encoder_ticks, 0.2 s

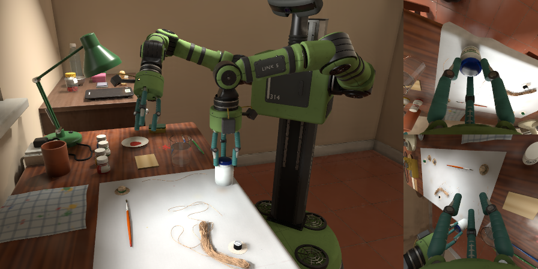R joints 130 58 -125 100 -78 48 42, 595 -259 909, 58 27 -76, 3 -95 -32, 41. L joints 115 -4 -119 63 127 -77 59, 519 -48 823, 0 0 -100, -6 100 0, 44. Torso joints 524. Camera 1219 288 1202, -80 -47 -37, -50 86 0
3531,2711,628,3181,1156,2597,2531,41,3359,2003,694,2765,3496,1168,2723,44,524

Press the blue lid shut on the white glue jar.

3531,2711,628,3182,1156,2597,2532,41,3364,2003,698,2762,3499,1160,2722,30,524
